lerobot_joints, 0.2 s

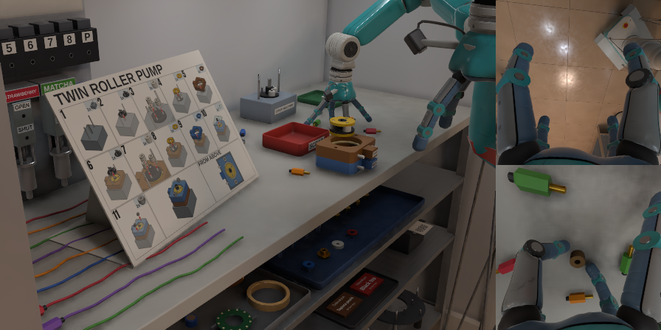R joints 72 114 -100 118 96 -57 100, 282 -543 12, 0 0 -100, 9 -100 0, 33, tips 0 -23 123, 94 0 111, 0 23 123, -94 0 110. L joints 88 69 -50 105 -72 112 -30, 418 280 266, 0 0 -100, 0 -100 0, 126, tips 0 73 123, 73 0 123, 0 -73 123, -73 0 123. Torso joints 408. Base. Camera 808 845 484, -18 -91 -37, -98 19 1
{"right_j1.pos": 72.1, "right_j2.pos": 114.3, "right_j3.pos": -99.8, "right_j4.pos": 118.2, "right_j5.pos": 95.9, "right_j6.pos": -57.3, "right_j7.pos": 100.0, "right_grip.pos": 26, "right_thumb_x.pos": 0.0, "right_thumb_y.pos": -23.2, "right_thumb_z.pos": 122.8, "right_index_x.pos": 93.5, "right_index_y.pos": 0.0, "right_index_z.pos": 111.0, "right_middle_x.pos": 0.0, "right_middle_y.pos": 23.0, "right_middle_z.pos": 122.7, "right_ring_x.pos": -94.1, "right_ring_y.pos": 0.0, "right_ring_z.pos": 110.4, "left_j1.pos": 87.7, "left_j2.pos": 69.0, "left_j3.pos": -49.6, "left_j4.pos": 104.6, "left_j5.pos": -71.8, "left_j6.pos": 111.9, "left_j7.pos": -29.8, "left_grip.pos": 100, "left_thumb_x.pos": 0.0, "left_thumb_y.pos": 72.7, "left_thumb_z.pos": 123.1, "left_index_x.pos": 72.8, "left_index_y.pos": 0.0, "left_index_z.pos": 123.1, "left_middle_x.pos": 0.0, "left_middle_y.pos": -72.8, "left_middle_z.pos": 123.1, "left_ring_x.pos": -72.8, "left_ring_y.pos": 0.0, "left_ring_z.pos": 123.1, "t1.pos": 408.2, "forward.pos": 0.0, "left.pos": 0.0, "turn_left.pos": 0.0}

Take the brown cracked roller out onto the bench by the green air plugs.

{"right_j1.pos": 72.1, "right_j2.pos": 114.2, "right_j3.pos": -99.9, "right_j4.pos": 118.1, "right_j5.pos": 95.9, "right_j6.pos": -57.2, "right_j7.pos": 100.1, "right_grip.pos": 31, "right_thumb_x.pos": 0.0, "right_thumb_y.pos": -26.2, "right_thumb_z.pos": 123.5, "right_index_x.pos": 95.7, "right_index_y.pos": 0.0, "right_index_z.pos": 108.7, "right_middle_x.pos": 0.0, "right_middle_y.pos": 25.4, "right_middle_z.pos": 122.7, "right_ring_x.pos": -95.7, "right_ring_y.pos": 0.0, "right_ring_z.pos": 109.0, "left_j1.pos": 87.7, "left_j2.pos": 69.0, "left_j3.pos": -49.6, "left_j4.pos": 104.6, "left_j5.pos": -71.8, "left_j6.pos": 111.9, "left_j7.pos": -29.8, "left_grip.pos": 100, "left_thumb_x.pos": 0.0, "left_thumb_y.pos": 72.7, "left_thumb_z.pos": 123.1, "left_index_x.pos": 72.8, "left_index_y.pos": 0.0, "left_index_z.pos": 123.1, "left_middle_x.pos": 0.0, "left_middle_y.pos": -72.8, "left_middle_z.pos": 123.1, "left_ring_x.pos": -72.8, "left_ring_y.pos": 0.0, "left_ring_z.pos": 123.1, "t1.pos": 408.2, "forward.pos": 0.0, "left.pos": 0.0, "turn_left.pos": 0.0}
